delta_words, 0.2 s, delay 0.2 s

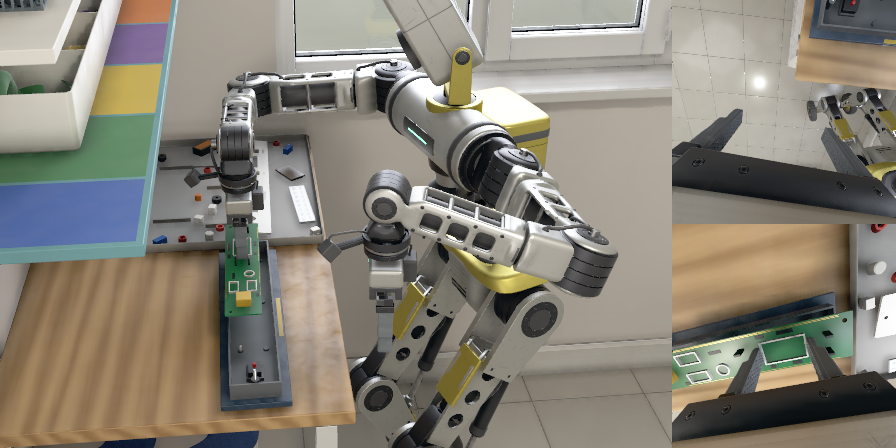R -183 981 1606, 0 100 0, -9 0 100, 60. L 68 875 1212, 0 100 0, 4 0 100, 110. Base. Camera 1075, 0 51 86, 100 1 0

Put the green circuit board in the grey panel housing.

R right 11 up 1 near 26 tipaway 0 close 10 L right 1 down 1 B500500500
